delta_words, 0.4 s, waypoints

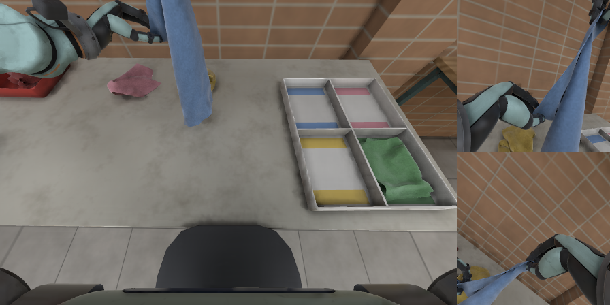R -83 -2 352, -6 94 35, 8 -34 94, 0, tips 12 38 102, 18 48 105, 4 46 104. L -151 173 369, 86 46 23, 13 24 -96, 8, tips 13 -29 105, 17 -49 105, 3 -49 105. Base. Head 0 49. Camera 445, 0 89 46, 100 0 0

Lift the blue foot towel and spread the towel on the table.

R right 0t502512495i499491496m499498499 L right 0 open 1t500500500i500500500m500501500 B500500500 E498500
